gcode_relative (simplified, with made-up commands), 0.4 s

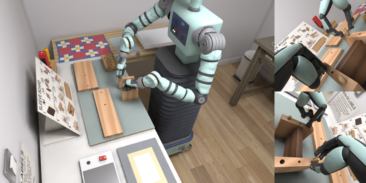R 429 0 985, 0 0 -100, 72 69 0, 18, tips 13 24 105, 20 54 106, 5 55 106. L 435 117 971, 24 -24 -94, -83 45 -33, 0, tips 17 -37 68, 14 -41 105, 5 -37 63. Base. Camera 746 980 1867, -29 -65 -70, -93 36 5

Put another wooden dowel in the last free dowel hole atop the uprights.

T1 G91 G1 X2.2 Y-13.0 Z19.8
T2 G91 G1 X0.3 Y0.2 Z-0.2
T2 M100 (index) -0.3 1.2 -0.4
